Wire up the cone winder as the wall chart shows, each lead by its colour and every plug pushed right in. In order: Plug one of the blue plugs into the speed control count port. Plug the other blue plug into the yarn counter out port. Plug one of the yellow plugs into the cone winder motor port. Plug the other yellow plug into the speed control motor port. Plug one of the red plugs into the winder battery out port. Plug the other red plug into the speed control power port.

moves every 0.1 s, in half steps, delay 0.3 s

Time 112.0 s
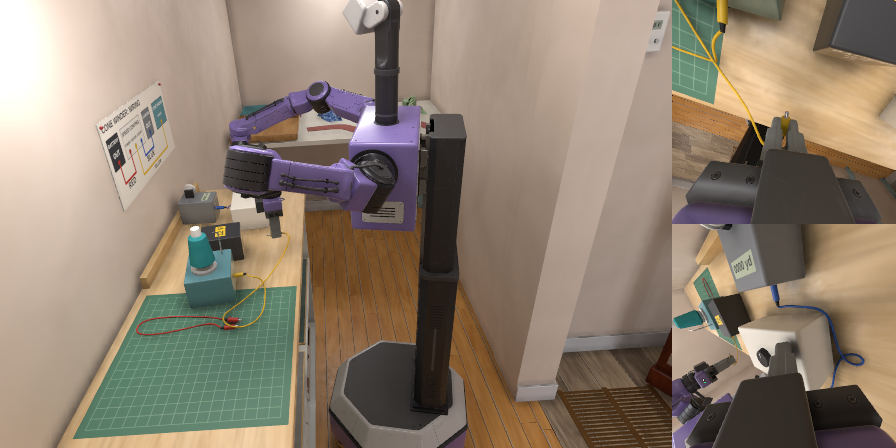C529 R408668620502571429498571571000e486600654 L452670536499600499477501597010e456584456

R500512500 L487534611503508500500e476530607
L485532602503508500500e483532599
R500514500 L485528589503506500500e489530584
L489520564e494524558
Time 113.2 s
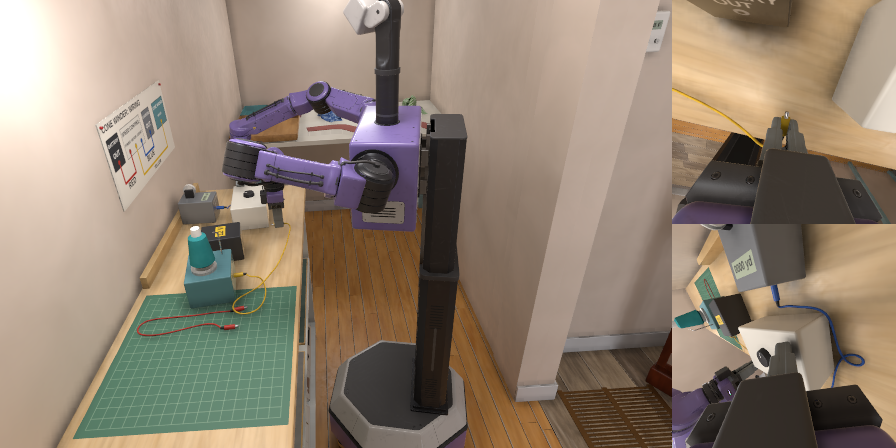C529 R408668620502570429498571570000e486600654 L449679566499600500486500599010e447592488

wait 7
L497504515
L494506532
L493510556
L490512573e504520565
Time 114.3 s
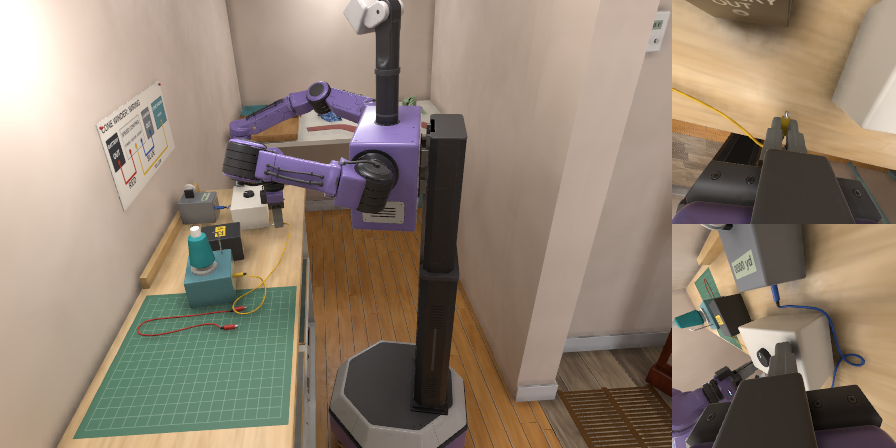C529 R408668620502570429498571570000e486600654 L449679566499600500486500599010e447592488

L489514584e506528571
L488512590e510532575
L487510591e515530579
L487508591e519530581
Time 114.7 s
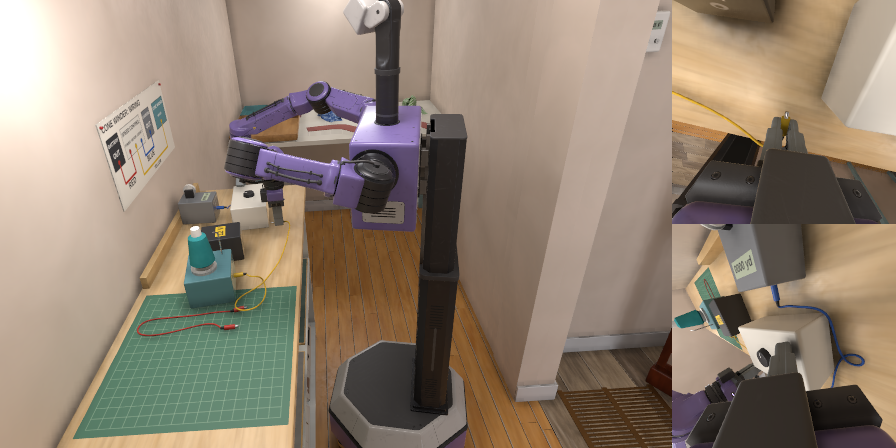C529 R408668620502570429498571570000e486600654 L448680572499600499486500599010e448593495

L487506591e524530580
L487504591e528530579
L487504591e534532580
L485502589e538534579
